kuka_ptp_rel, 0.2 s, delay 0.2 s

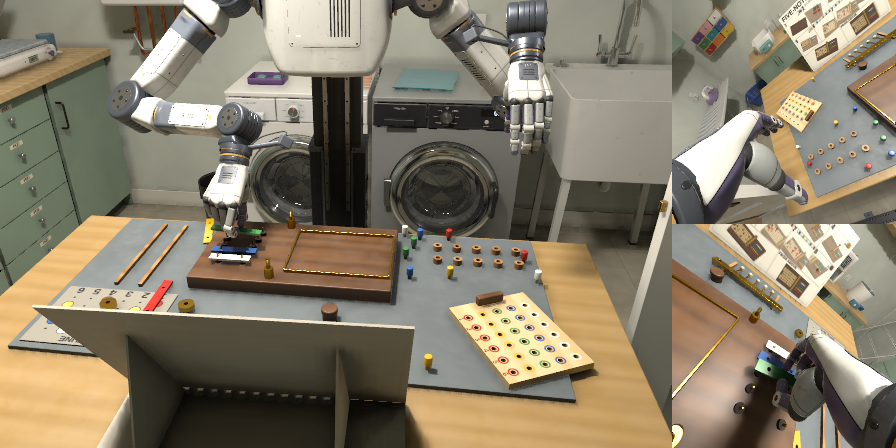R joints 26 41 -61 122 7 -83 72, 444 -145 924, 0 0 -100, 100 -10 0, 6, tips 17 32 107, 18 61 108, 6 44 64, -10 42 57, -22 41 52. L joints -12 40 36 140 52 -99 12, 368 388 1112, 0 0 -100, -100 0 0, 96, tips 15 12 123, 21 -106 124, 4 -106 125, -13 -107 122, -28 -104 102. Torso joints 840. Base. Camera 1418 181 1490, -87 -11 -48, -12 99 -2

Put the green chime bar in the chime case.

R: PTP_REL {A1 -0.56, A2 -0.43, A3 0.15, A4 -0.89, A5 -0.17, A6 0.66, A7 0.72}
R: GRIP(0.0)
